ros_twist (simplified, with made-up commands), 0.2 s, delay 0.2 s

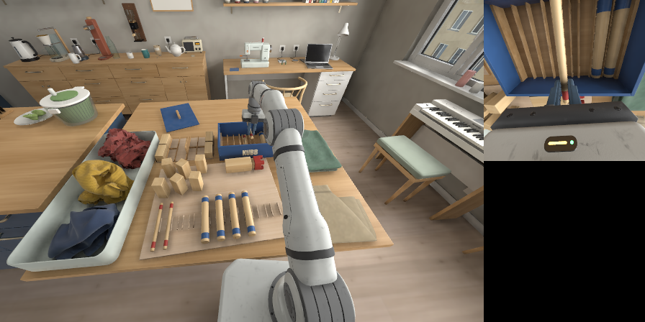R 757 142 988, -9 9 -99, 15 -98 -10, 13. Base. Head 3 46. Camera 5 154 1542, 70 3 -72, 5 -100 0

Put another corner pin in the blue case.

twist: {linear: {x: -0.008, y: -0.004, z: -0.132}, angular: {x: 0.00, y: -0.02, z: 0.00}}
gripper: {position: 0.000}
cmd_vel: {linear: {x: 0.000, y: 0.000}, angular: {z: 0.00}}
head: {pan: 0.00, tilt: 0.00}
